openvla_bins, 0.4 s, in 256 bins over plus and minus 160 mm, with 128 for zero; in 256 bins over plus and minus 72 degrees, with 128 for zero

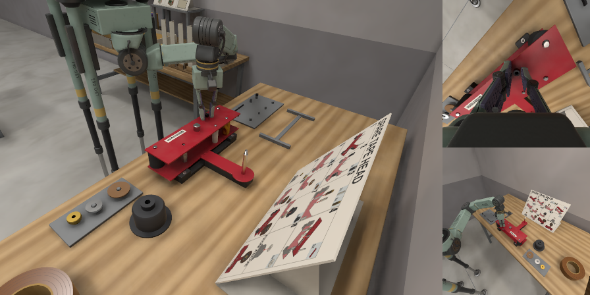R -47 -116 823, -5 78 62, 97 -10 20, 19. Base. Camera 522, 5 -79 -61

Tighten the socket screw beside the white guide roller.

128 128 128 128 128 128 0 128 128 128
